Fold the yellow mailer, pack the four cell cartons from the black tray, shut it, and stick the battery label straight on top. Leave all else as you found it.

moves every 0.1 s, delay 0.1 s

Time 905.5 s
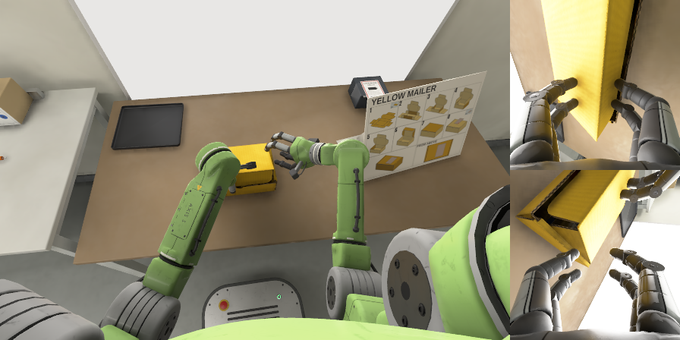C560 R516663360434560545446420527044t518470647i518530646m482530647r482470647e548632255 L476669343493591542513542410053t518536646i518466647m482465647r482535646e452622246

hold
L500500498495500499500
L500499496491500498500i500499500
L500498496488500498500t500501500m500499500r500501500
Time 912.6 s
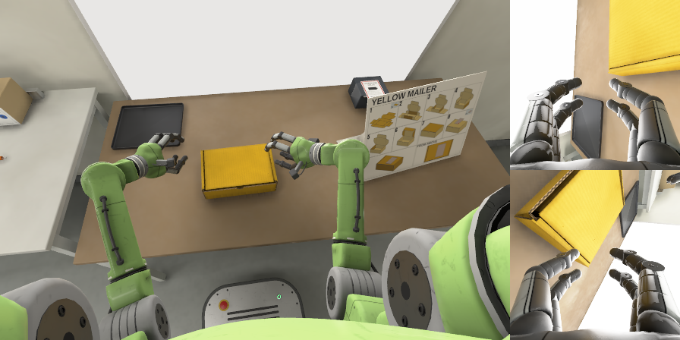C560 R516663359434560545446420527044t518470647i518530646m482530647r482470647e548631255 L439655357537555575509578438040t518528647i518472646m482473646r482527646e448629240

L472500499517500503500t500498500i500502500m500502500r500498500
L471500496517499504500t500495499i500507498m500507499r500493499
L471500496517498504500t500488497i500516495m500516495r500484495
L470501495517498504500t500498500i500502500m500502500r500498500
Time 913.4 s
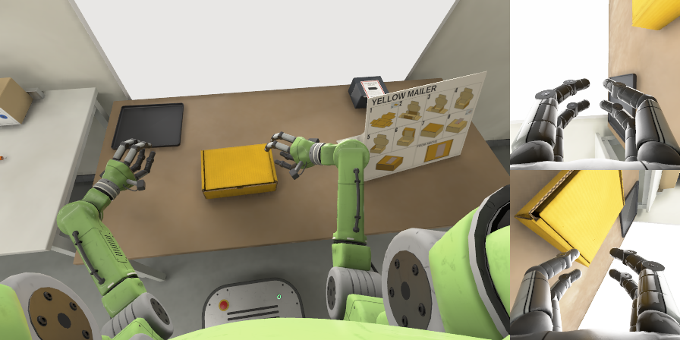C560 R517663360434560545446420527044t518470647i518530646m482530647r482470647e548631255 L413654356533513593499599486021t518520646i518483645m482482645r482518645e444637243

hold
hold
hold
L501499499
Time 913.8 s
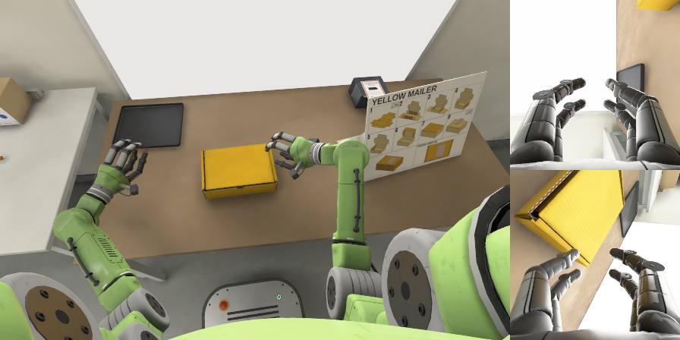C560 R517663359434560545446420527044t518470647i518530646m482530647r482470647e548631255 L410654355532508594498600492027t518522647i518479647m482478647r482522646e444637243

hold
B500500497
B500499490
B501498479
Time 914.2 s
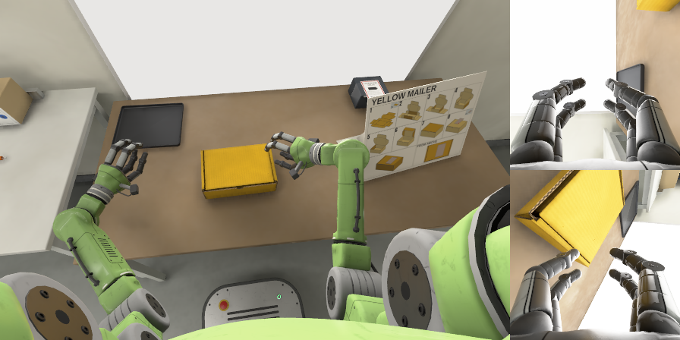C560 R517663359434560545446420527044t518470647i518530646m482530647r482470647e548631255 L410654356532508594498600492027t518522647i518479647m482478647r482522646e444637243

B502498467
B502497455
B502496446
B502496438
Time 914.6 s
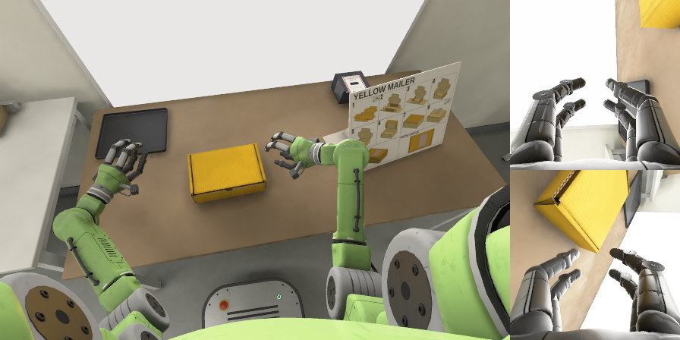C560 R517663360434560545446420528044t518470647i518530646m482530647r482470647e549631254 L410655356532508594499600492027t518522647i518479647m482478647r482522646e444637244

B503496431
B503495425
B503494422
B503494420
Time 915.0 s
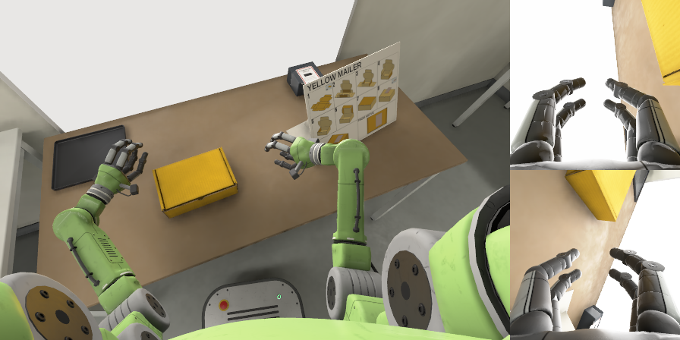C560 R517663359434560545446420527044t518470647i518530646m482530647r482470647e549631254 L410654356532508594498600492027t518522647i518479647m482478647r482522646e445637245

B503495419
B503495421
B503495425
B503495430
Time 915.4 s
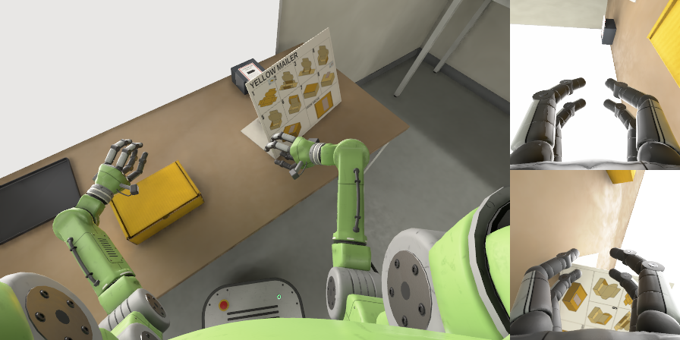C560 R517663359434560545446420527044t518470647i518530646m482530647r482470647e549631254 L410654355532508594498600492027t518522647i518479647m482478647r482522646e444637245

B502495437
B502496446
B502497455
B501498465
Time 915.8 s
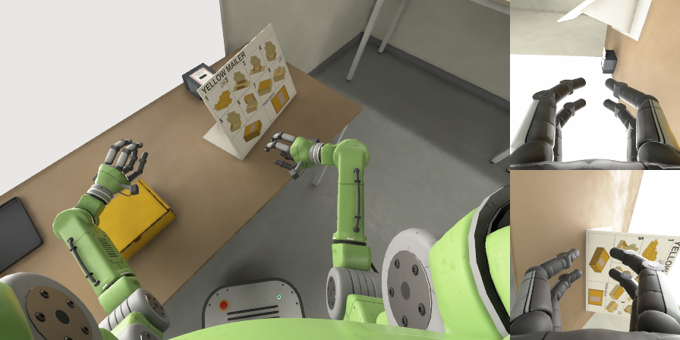C560 R516663359434560545446420527044t518470647i518530646m482530647r482470647e548631254 L409654355532508594498600492027t518522647i518479647m482478647r482522646e444637244

B501498476
B501499489
B504499497
B512498500
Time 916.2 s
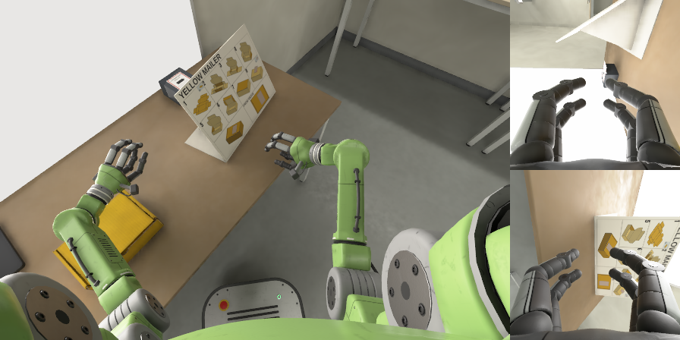C560 R516663359434560545446420527044t518470647i518530646m482530647r482470647e548631255 L409654356532508594498600492027t518522647i518479647m482478647r482522646e443637243

B523496500
B534494500
B543492500
B550491500
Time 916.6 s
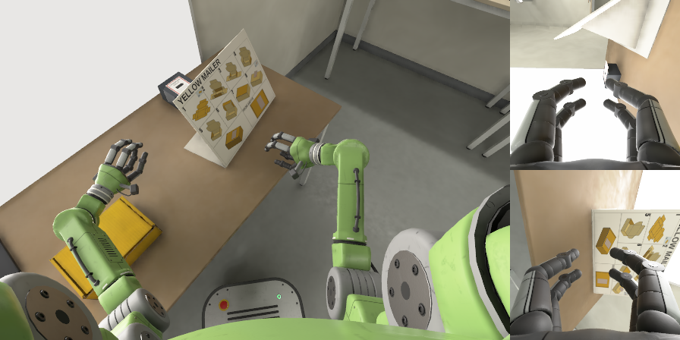C560 R517662361434560546446420527044t518470647i518530646m482530647r482470647e548631257 L410654357532508594498600493027t518522647i518479647m482478647r482522646e444637245

B555490500
B557490500
B557490500
B555490500
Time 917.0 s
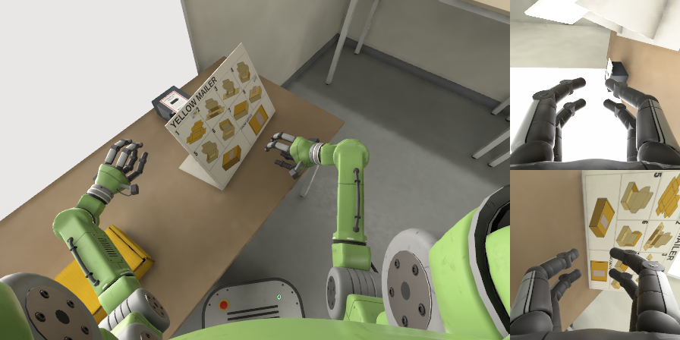C560 R516663359434560545446420528044t518470647i518530646m482530647r482470647e548631255 L409654356532508594498600492027t518522647i518479647m482478647r482522646e443637243

B550491499
B543492499
B535494500
B525496500
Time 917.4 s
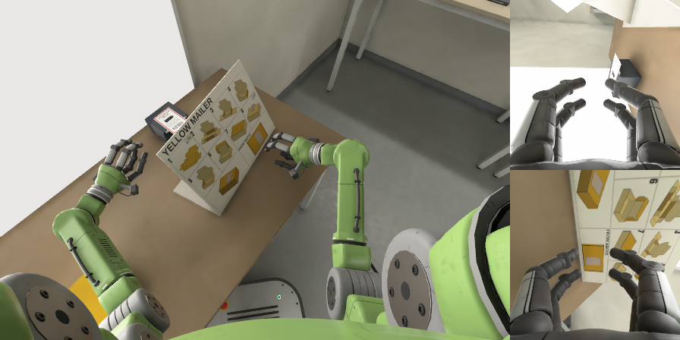C560 R517663359434560545446420528044t518470647i518530646m482530647r482470647e548631253 L410655355532508594498600492027t518522647i518479647m482478647r482522646e444637241

B513498500
hold
hold
hold
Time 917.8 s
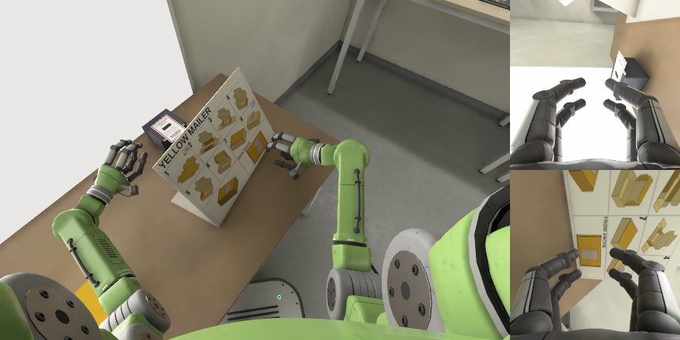C560 R517663358434560545446420527044t518470647i518530646m482530647r482470647e548631253 L410654355532508594498600492027t518522647i518479647m482478647r482522646e444637242

hold
hold
hold
hold
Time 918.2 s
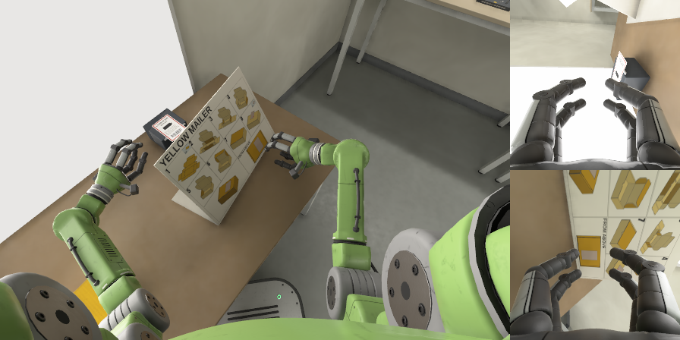C560 R517663360434560545446420527044t518470647i518530646m482530647r482470647e548631255 L409654356532508594498600492027t518522647i518479647m482478647r482522646e443637243

hold
hold
hold
L507511507500499500500
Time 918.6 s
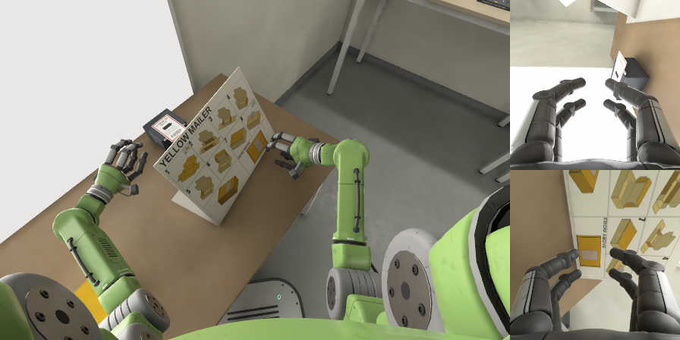C560 R517663359434560545446420527044t518470647i518530646m482530647r482470647e548631255 L410654356532508594498600492027t518522647i518479647m482478647r482522646e444637243

L513522515
L516526517500499500500
L516524516500498500500
L516525514
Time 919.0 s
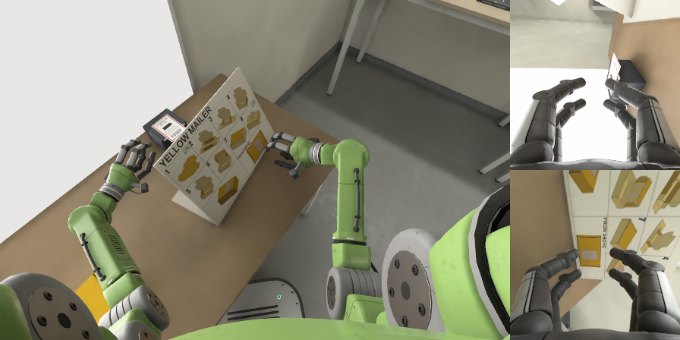C560 R517663359434560545446420528044t518470647i518530646m482530647r482470647e548631255 L415663361531508595499600492027t518522647i518478647m482478647r482522646e443638245

L515526514500498500500
L513522515
L512518516
L511516517
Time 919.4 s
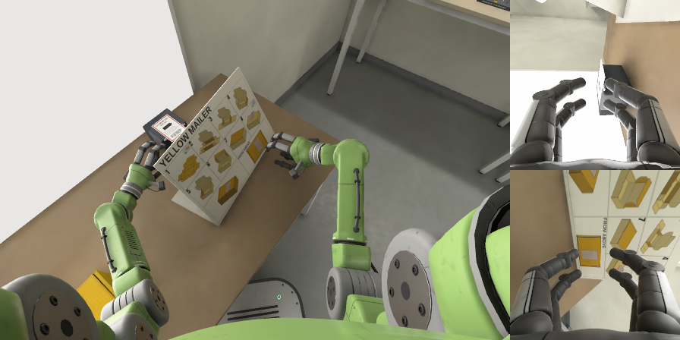C560 R517663359434560545446420527044t518470647i518530646m482530647r482470647e548631255 L420672367529508595499600492027t518522647i518478647m482478647r482522646e442639248

L511515517
L512510518
L513504520
L514501521
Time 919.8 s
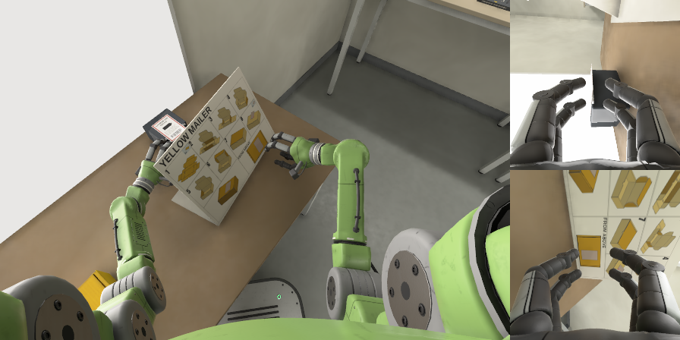C560 R517663359434560545446420528044t518470647i518530646m482530647r482470647e548631255 L425679376529508595499600492027t518522647i518478647m482478647r482522646e439639257

L514502520
L512500516
L510499513
L508499511
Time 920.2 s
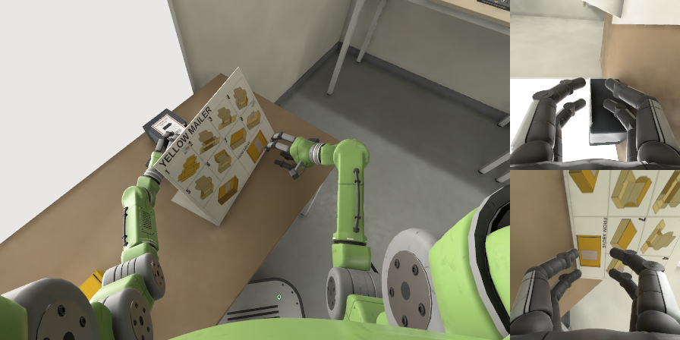C560 R517663359434560545446420528044t518470647i518530646m482530647r482470647e548631255 L430679384529508595499600492027t518522647i518478647m482478647r482522646e439638261

L508500509
L505499506
hold
L501499499
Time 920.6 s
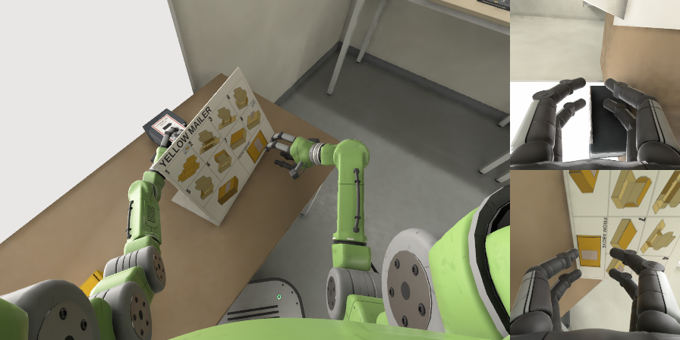C560 R517663359434560545446420527044t518470647i518530646m482530647r482470647e548631255 L433679388529508595499600492027t518522647i518478647m482478647r482522646e439637265

hold
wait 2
L500499500
L500498500
hold
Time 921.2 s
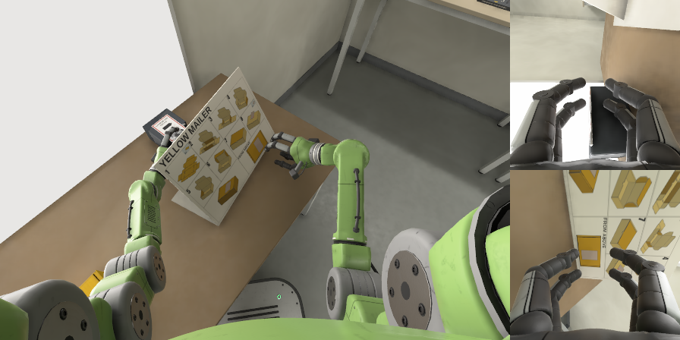C560 R517663359434560545446420527044t518470647i518530646m482530647r482470647e548631255 L433679388529508595499600492027t518522647i518478647m482478647r482522646e439637265

hold
hold
L500497497
L501495495t500497500i500503500m500503500r500497500
L501495495t500496498i500506498m500506498r500494498
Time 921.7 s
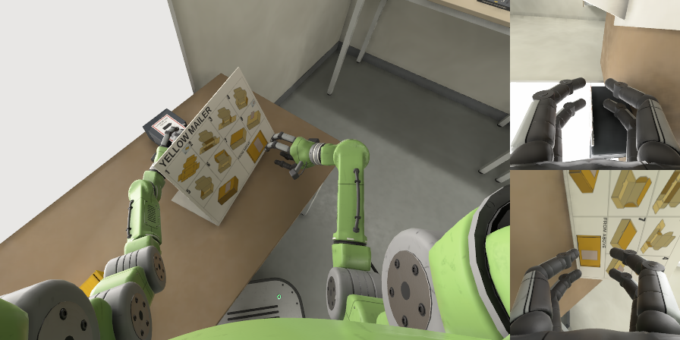C560 R517663359434560545446420527044t518470647i518530646m482530647r482470647e548631255 L433679388529508595499600492027t518522647i518478647m482478647r482522646e439637264

L501496496t500485495i500521492m500521492r500479492
L500497497t500498500i500503500m500503500r500498500
Lt500491497i500513495m500513495r500487495
Lt500506503i500490504m500491504r500509504
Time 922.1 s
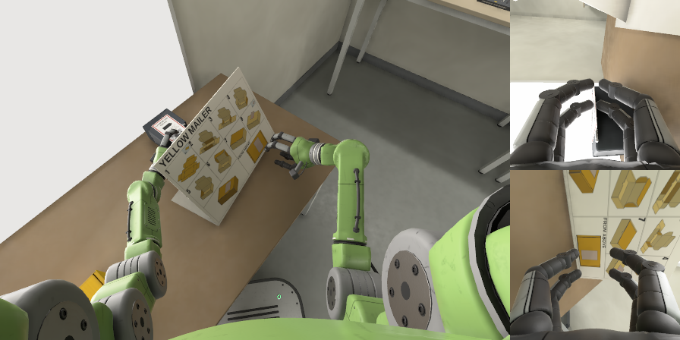C560 R517663359434560545446420527044t518470647i518530646m482530647r482470647e548631255 L433677386529508595499600492007t518513645i518490644m482490644r482511644e440638262

Lt500502502i500496503m500496503r500504503
Lt500503502i500496503m500496503r500504503
Lt500489495i500517493m500516493r500485494
Lt500476488i500533481m500533481r500468482
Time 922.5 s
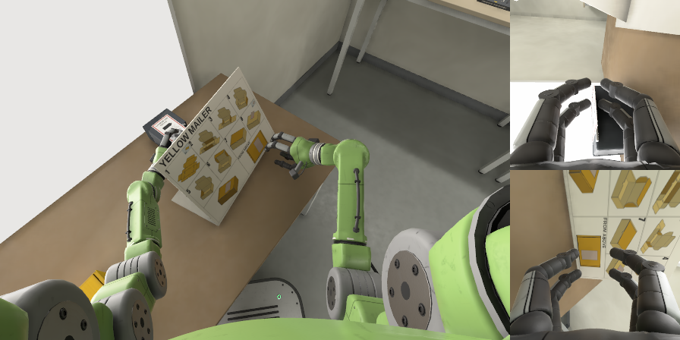C560 R517663359434560545446420527044t518470647i518530646m482530647r482470647e548631255 L433677386529508595499600492012t518515646i518487646m482487646r482513646e440638262

Lt500501501i500499501m500499501r500501501
Lt500495498i500508497m500510496r500490496
Lt500488494i500516491m500519490r500482490
Lt500479488i500528481m500530480r500470480
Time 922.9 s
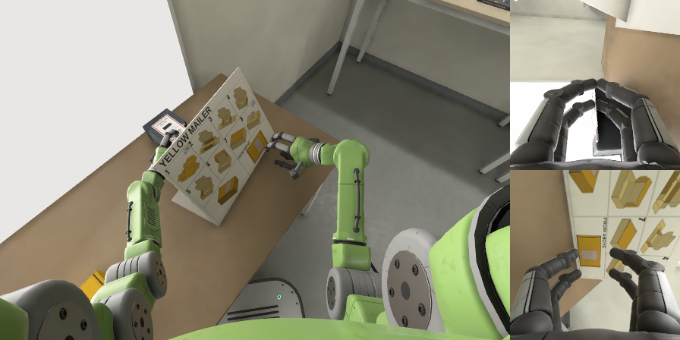C560 R517663359434560545446420527044t518470647i518530646m482530647r482470647e548631255 L433677386529508595499600492000t518508644i518496643m482494644r482506644e440638262

Lt500476484i500532475m500535474r500465474
Lt500476484i500532475m500535473r500465473
hold
hold
Lm500534474
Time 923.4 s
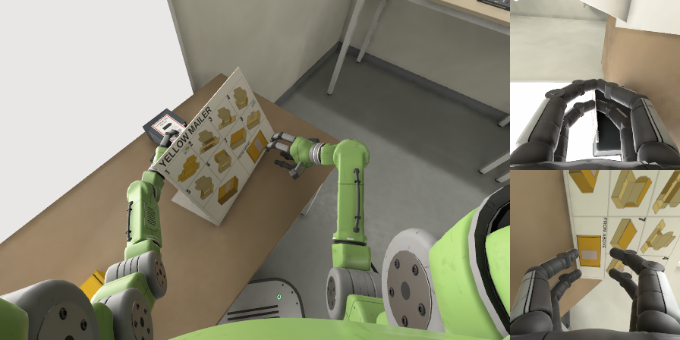C560 R517663359434560545446420527044t518470647i518530646m482530647r482470647e548631255 L433677386529508595499600492000t518507643i518498642m482495643r482505643e440638262

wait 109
L500497499499500499500
L500495499498500497500
L500493499497500496500
L501492499497500496500
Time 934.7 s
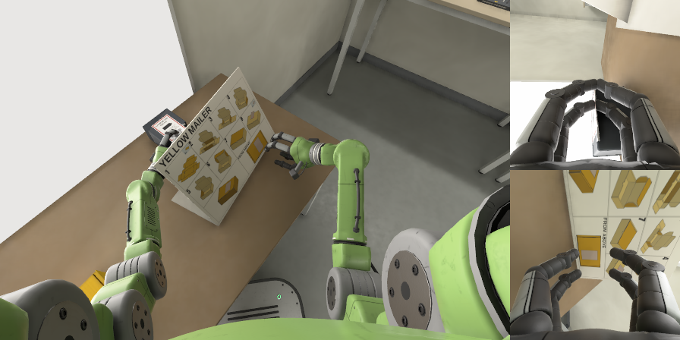C560 R517663359434560545446420528044t518470647i518530646m482530647r482470647e548631255 L433677386529509595501600490000t518507643i518498642m482495643r482505643e440637262

L501493499496500495500
L501492498496500495500
L500491499497500495500
L500492500497500495500
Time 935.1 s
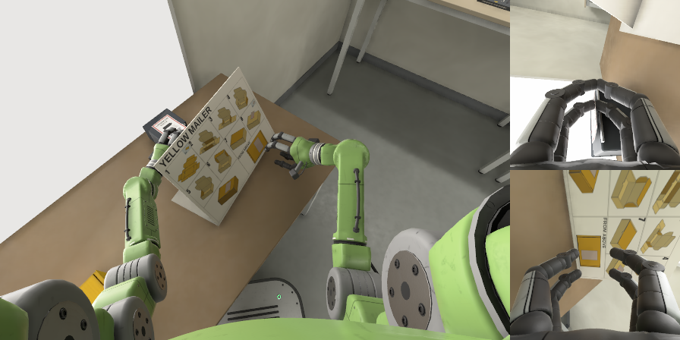C560 R517663359434560545446420527044t518470647i518530646m482530647r482470647e548631255 L434674386530512595508599485000t518507643i518498642m482495643r482505643e441637260

hold
L500498500499500499500
L500499499
hold
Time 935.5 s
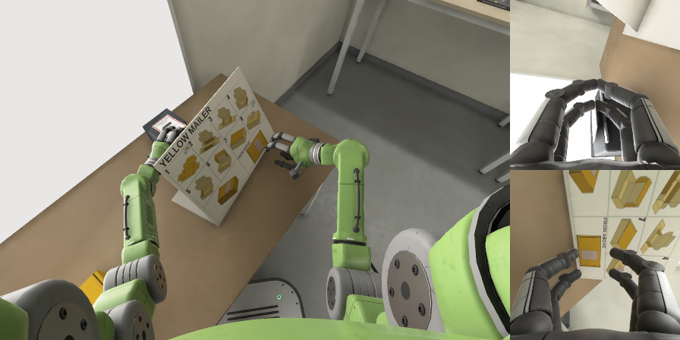C560 R517663359434560545446420527044t518470647i518530646m482530647r482470647e548631255 L434672386531514594512598482000t518507643i518498642m482495643r482505643e440636260

L500499499
hold
hold
hold
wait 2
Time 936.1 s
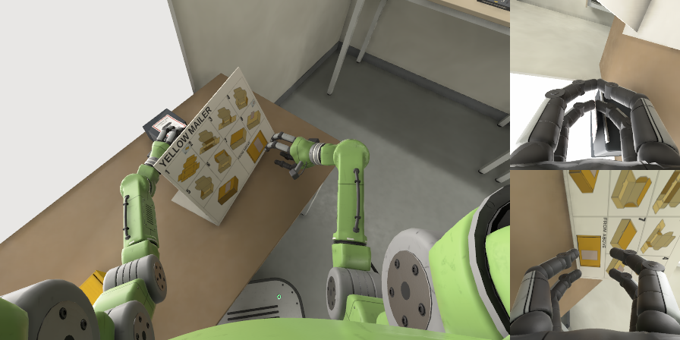C560 R517663359434560545446420527044t518470647i518530646m482530647r482470647e548631255 L434672386531514594512598482000t518507643i518498642m482495643r482505643e440636260

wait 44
L500496499499500498500
L499492498498500497500
L499490497497500496500
L499490497497500496500
